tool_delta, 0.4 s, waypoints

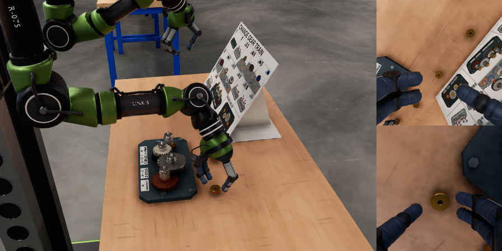R 59 660 761, 0 100 0, -76 1 65, 42, tips 0 -30 145, 12 29 146, -12 29 147. L -29 447 1156, 0 100 0, 80 0 61, 38, tips 0 28 130, 12 -27 130, -12 -27 131. Base. Camera 698, -1 53 85, 100 2 0

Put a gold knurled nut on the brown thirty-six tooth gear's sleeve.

R497500522500500500501t500500500i500500500m500500500 L500500500500500500499t500500500i500500500m500500500
